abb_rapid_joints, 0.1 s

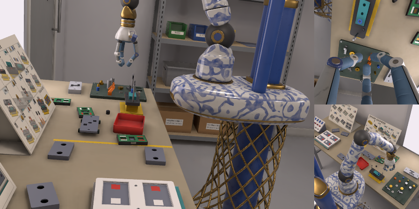R joints 30 17 3 122 -1 41 -9, 393 -170 162, 0 0 -100, 95 -30 0, 20, tips 0 -18 147, 16 9 147, -15 9 147. Torso joints 577. Base. Camera 570 1261 426, -22 -93 -29, -97 20 12
MoveAbsJ [30.1,17.5,3.2,121.9,-1.1,40.7,-8.7], vmax, fine, tool0;
g_MoveTo 19.9;
Set_thumb [0.0,-18.2,146.7];
Set_index [15.6,8.5,146.9];
Set_middle [-15.4,9.1,146.7];
Set_torso [577.1];
Set_base [0.0,0.0,0.0];

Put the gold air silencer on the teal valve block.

MoveAbsJ [32.0,23.5,0.8,113.2,-0.4,43.0,-7.1], vmax, fine, tool0;
g_MoveTo 20.2;
Set_thumb [0.0,-18.3,146.8];
Set_index [15.8,8.5,146.9];
Set_middle [-15.4,9.4,146.7];
